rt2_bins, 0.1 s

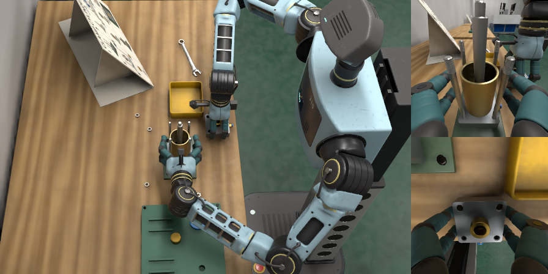R 332 -135 22, 0 0 -100, -1 -100 0, 69, tips 19 -42 131, 19 43 131, -19 43 131, -19 -42 131. L 457 -21 97, 0 -97 -24, -100 0 0, 76, tips 19 46 131, 19 -46 132, -19 -46 132, -19 46 131. Base. Camera 497 816 1447, -7 -54 -84, -100 6 5

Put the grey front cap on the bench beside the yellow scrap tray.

0 128 128 128 128 128 130 128 128 116 129 128 149 130 128 149 130 128 109 130 128 128 128 128 128 128 81 128 128 128 128 128 128 128 128 128 128 128 128 128 128 128
